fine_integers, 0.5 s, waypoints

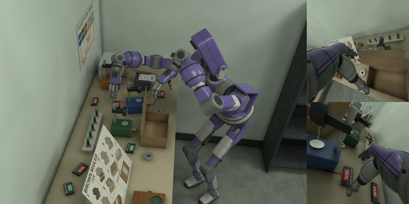R 553 -408 97, 5 12 -99, 65 75 12, 96, tips 15 -12 123, 21 106 124, 4 106 125, -13 107 122. L 485 -7 350, 0 0 -100, -100 0 0, 96, tips 15 12 123, 21 -106 124, 4 -106 125, -13 -107 122. Base. Camera 1359 1160 1425, -45 -64 -62, -84 54 5
55318,-40797,9734,10967,29308,2035,9600,1497,-1203,12307,2110,10567,12423,395,10621,12529,-1254,10671,12162,48459,-692,34968,22212,-22204,-48,9600,1503,1200,12308,2110,-10568,12423,398,-10621,12529,-1254,-10690,12154,0,0,0

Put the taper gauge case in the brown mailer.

55603,-38749,2259,7250,31588,453,9600,1493,-1193,12310,2112,10562,12425,393,10616,12531,-1256,10666,12164,48467,-678,34963,22207,-22199,-49,9600,1503,1200,12308,2109,-10568,12423,398,-10621,12529,-1254,-10690,12154,-13,7,-2
